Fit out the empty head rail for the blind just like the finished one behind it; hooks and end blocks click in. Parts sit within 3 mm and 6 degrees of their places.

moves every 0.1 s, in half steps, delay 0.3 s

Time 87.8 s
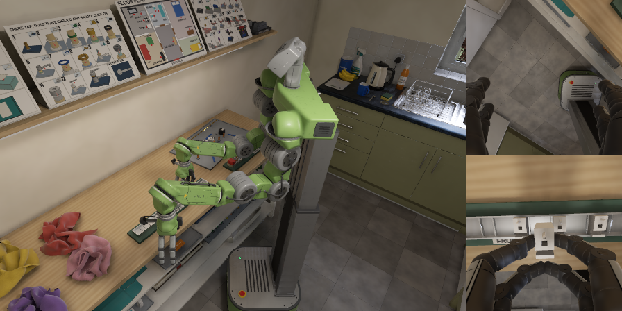C536 R452768545499600500562501579015t518485646i518516646m482505642r482495642e526720575 L454724424500600500497500600126t518574647i518426647m482426647r482574647e518688465

B522523500
B513514500
hold
hold
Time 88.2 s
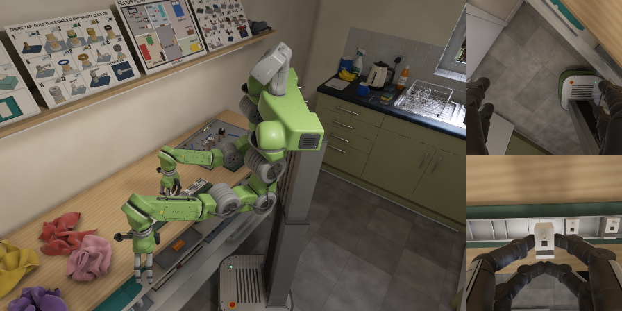C536 R438768529499600501562500579015t518485646i518516646m482505642r482495642e511720558 L440724408500600500497500600126t518574647i518426647m482426647r482574647e504688448

hold
hold
hold
hold
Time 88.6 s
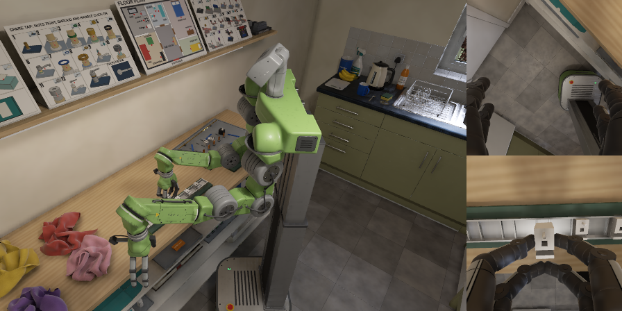C536 R436767528498600500562501579015t518485646i518516646m482505642r482495642e508720555 L439723407500600500497500600126t518574647i518426647m482426647r482574647e501688444

hold
hold
hold
hold
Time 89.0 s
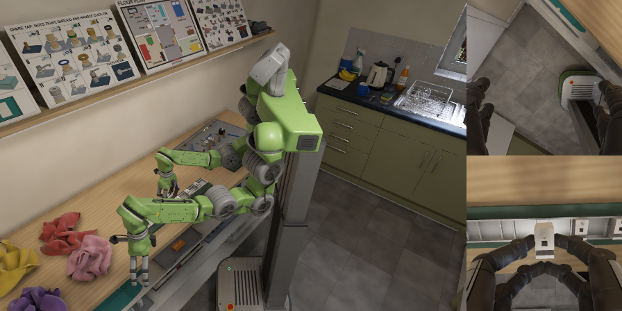C536 R436768528499600500562501579015t518485646i518516646m482505642r482495642e507720554 L438724407500600500497500600126t518574647i518426647m482426647r482574647e500688444

E494500
E473500
E444500
E420500
